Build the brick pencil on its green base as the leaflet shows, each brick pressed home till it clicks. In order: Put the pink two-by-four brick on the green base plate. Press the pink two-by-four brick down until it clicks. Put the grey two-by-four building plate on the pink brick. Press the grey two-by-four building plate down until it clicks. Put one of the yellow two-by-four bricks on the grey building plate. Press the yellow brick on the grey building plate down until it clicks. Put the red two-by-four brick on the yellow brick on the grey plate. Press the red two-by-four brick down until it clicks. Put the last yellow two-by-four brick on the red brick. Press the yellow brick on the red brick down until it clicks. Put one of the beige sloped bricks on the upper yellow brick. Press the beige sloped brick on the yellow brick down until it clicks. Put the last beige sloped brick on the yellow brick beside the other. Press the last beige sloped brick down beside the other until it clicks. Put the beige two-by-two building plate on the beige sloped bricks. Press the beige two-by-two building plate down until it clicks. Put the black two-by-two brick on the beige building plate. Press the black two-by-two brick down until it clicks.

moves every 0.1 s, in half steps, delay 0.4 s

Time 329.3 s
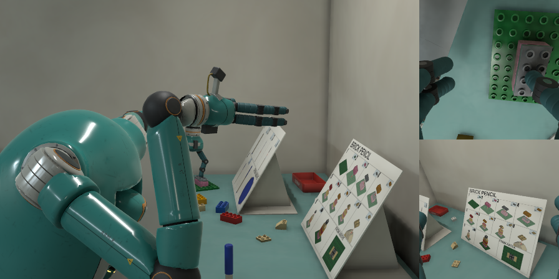C510 R522532537575507565564511424126t500425646i512574647m488574647e483600478 L479620770492600497591509540073t500546646i512456646m488456647e436565715

L496494498
L493498497
L496502498
L497512499
L500520500
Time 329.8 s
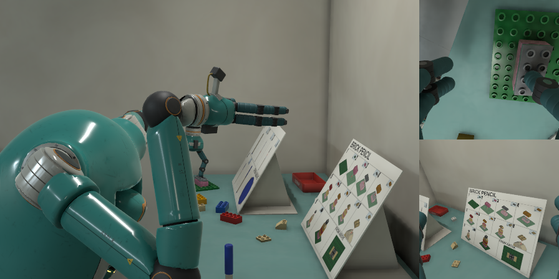C510 R522532537575507565564511424126t500425646i512574647m488574647e483600478 L479620770491600497591509540072t500545645i512456646m488456647e435564715

L500522500e499518498
L497524499
L497524499
hold
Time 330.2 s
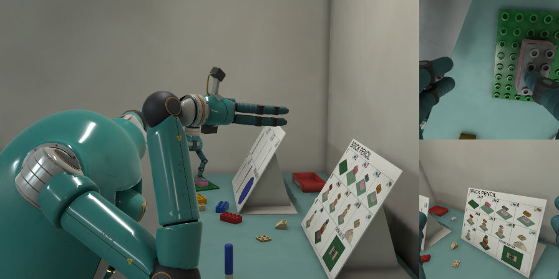C510 R522532537575507565564511424126t500425646i512574647m488574647e483600478 L479621770492600497591509540071t500545645i512456646m488456647e434565715

Lt500503502
Lt500504502
hold
L497528499t500505502
